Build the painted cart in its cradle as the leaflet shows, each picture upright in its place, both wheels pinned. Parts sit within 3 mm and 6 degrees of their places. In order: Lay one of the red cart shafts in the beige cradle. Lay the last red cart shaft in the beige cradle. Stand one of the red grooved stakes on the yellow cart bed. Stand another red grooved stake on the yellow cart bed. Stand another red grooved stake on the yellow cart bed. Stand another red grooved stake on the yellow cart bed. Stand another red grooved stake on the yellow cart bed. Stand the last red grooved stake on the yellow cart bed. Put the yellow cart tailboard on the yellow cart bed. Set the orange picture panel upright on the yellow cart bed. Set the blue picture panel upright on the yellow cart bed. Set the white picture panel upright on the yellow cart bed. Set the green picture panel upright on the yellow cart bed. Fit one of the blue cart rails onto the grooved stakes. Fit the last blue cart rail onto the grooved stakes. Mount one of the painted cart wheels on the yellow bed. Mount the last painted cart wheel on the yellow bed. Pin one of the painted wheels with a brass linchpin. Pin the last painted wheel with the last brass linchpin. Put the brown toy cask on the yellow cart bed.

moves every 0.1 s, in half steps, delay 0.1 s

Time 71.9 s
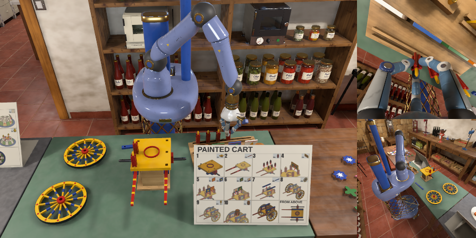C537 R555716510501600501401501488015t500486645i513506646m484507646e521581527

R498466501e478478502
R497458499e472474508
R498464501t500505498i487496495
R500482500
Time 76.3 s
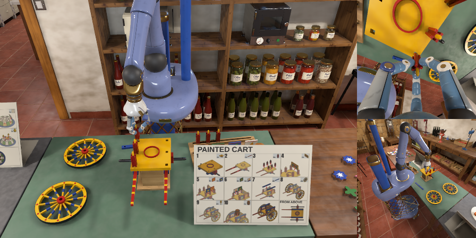C537 R452681474497600499400497497015t500487646i513507647m484508646e469560530

R498504501
R499506503
R501506502
R503506501
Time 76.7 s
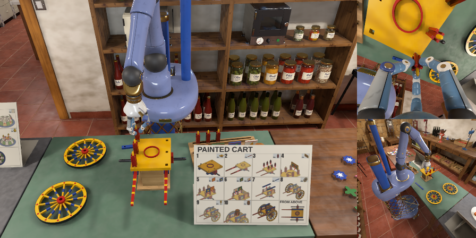C537 R452682474497600499400497497015t500487646i513507647m485508646e469560529

R503508501
R501512502
R500512500
R500512500
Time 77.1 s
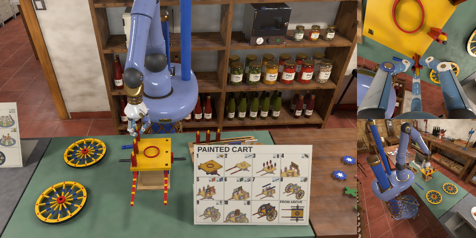C537 R452684474497600499400497497015t500487646i513507647m485508646e469561527

R500508500
hold
hold
Rt500501500i492498497m507499498
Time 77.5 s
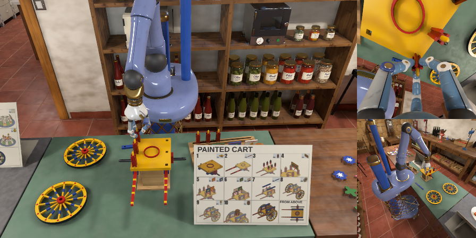C537 R452685474497600499400497497016t500487646i514508647m484509646e469561526

Rt500499500i499500500m501500500
Ri501500500m499500500
Rt500498500i501501500m499501500
Rt500497500i501501500m498501500
Rt500497500i502502500m498502500
Rt500492500i508505499m494504499
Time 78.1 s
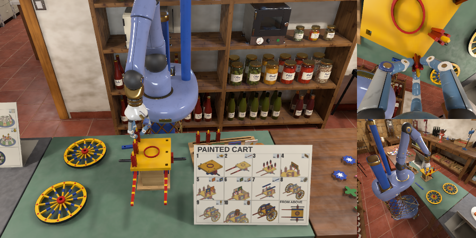C537 R452686474497600499400497497021t500484646i516509647m482510647e469561526

Rt500492501i506504499m495504500
Rm497502500
Rt500497501m500500501
R503484501
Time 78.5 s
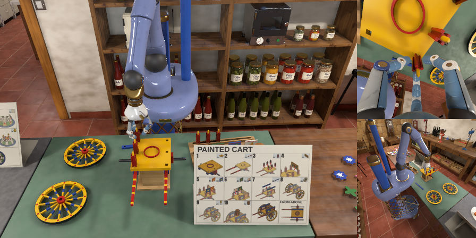C537 R452686474497600499400497497034t500476646i522512646m478513646e469561526

R509456504t500499500
R533450515
R566474530502498499500
R592504537
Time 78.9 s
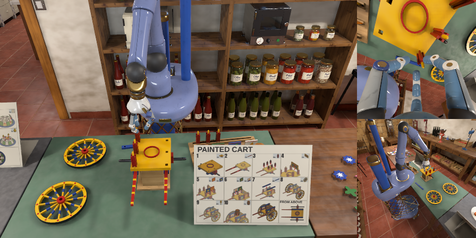C537 R462678478497600499400497496034t500475646i522512646m479512647e470559536

R602522538502496499500
R604528541501496497500
R606526545
R604524546502498496500
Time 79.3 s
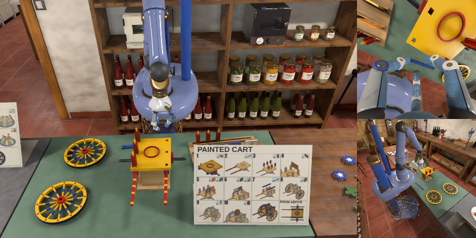C537 R482683485497600499400497495034t500475646i522512646m479512647e474558537

R601524545502496496500
R601526545
R603526544501498497500
R602526542501496494500
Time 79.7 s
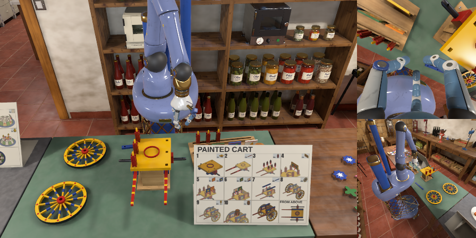C537 R504688494498600500400498493034t500475646i522512646m479512647e482560535

R603526539
R601528541
R601530545501496497500
R600530546
